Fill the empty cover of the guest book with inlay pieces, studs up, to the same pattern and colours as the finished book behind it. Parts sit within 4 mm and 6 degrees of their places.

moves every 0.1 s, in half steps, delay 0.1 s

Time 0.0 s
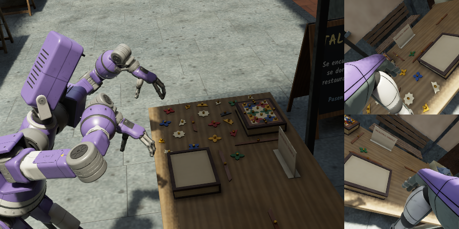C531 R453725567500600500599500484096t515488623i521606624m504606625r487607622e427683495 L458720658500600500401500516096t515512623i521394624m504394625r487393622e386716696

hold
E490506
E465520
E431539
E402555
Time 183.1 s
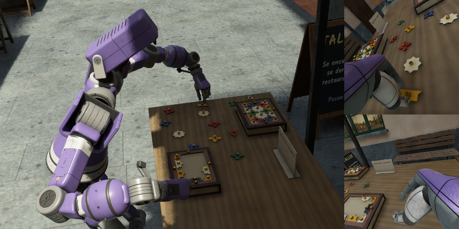C531 R490732518497570571600500504015t515526624i515568625m506544574r490540566e397719492 L517776742500600500448500586012t515473625i515434625m506457574r490459566e455699724

L500518500e508514495
L500514500500500502500e506512496
L500506500e502506498
Le500502500
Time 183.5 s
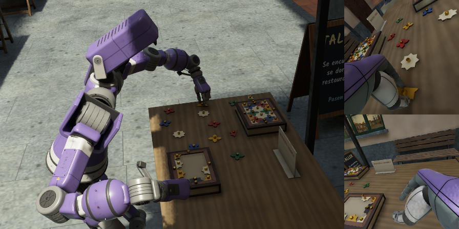C531 R490732518497570571600500504015t515526624i515568625m506544574r490540566e397719492 L517780742500600500448500586012t515473625i515434625m506457574r490459566e457703723

hold
hold
Lt500496500i500502500
Lt500494500i500504500
Lt500494500
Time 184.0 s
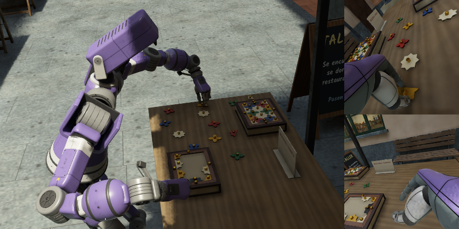C531 R490732518497570571600500504015t515526624i515568625m506544574r490540566e397719492 L517780742500600500448500585010t515471625i515435625m506457574r490459566e457703723

Lt500495500i500504500
Lt500495500i500504500
Lt500495500i500504500
Lt500495500i500505500
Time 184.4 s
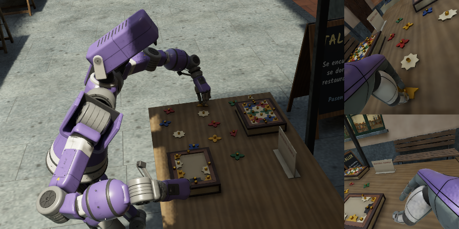C531 R490732518497570571600500504015t515526624i515568625m506544574r490540566e397719492 L517780742500600500448500585002t515465625i515439625m506457574r490459566e457703723

Lt500498499i500502500
Lt501494498i501505498m500500499
Lt501490496i502509496m500500497r500500497
hold
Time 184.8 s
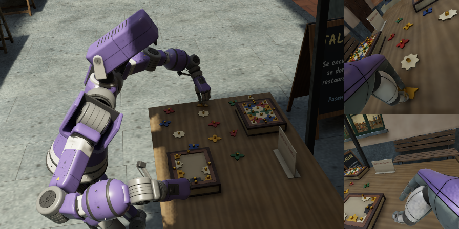C531 R490732518497570571600500504015t515526624i515568625m506544574r490540566e397719492 L517780742500600500448500585000t515464625i516441626m507457574r490459566e456703723

Li501508498m500500497
Lm500500497r500500497
Lt501492498i501507498m500500497
Lt500495499i500504499m500500497r500500497
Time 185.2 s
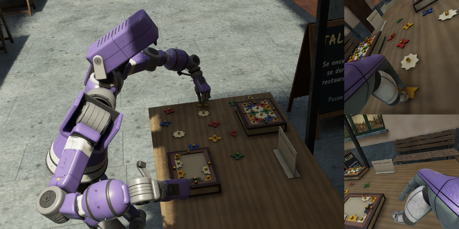C531 R490732518497570571600500504015t515526624i515568625m506544574r490540566e397719492 L517780742500600500448500586000t515463624i516441625m507457570r490459562e457703723

L500498500m500500497r500499498
L500484500
L500466498500498500500r500499500
L501444492500494500500
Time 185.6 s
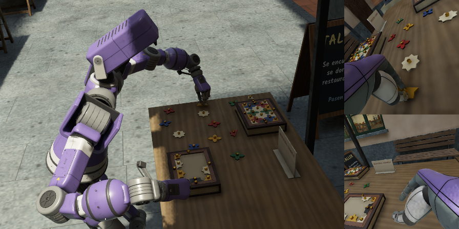C531 R490732518497570571600500504015t515526624i515568625m506544574r490540566e397719492 L517778742500600500448500585000t515464625i516440626m507456567r490458559e456702723

L499430478500490498500m500500501
L499432458500482498500
L498444438500476500500i501506498
L497464420498472500500t501494498
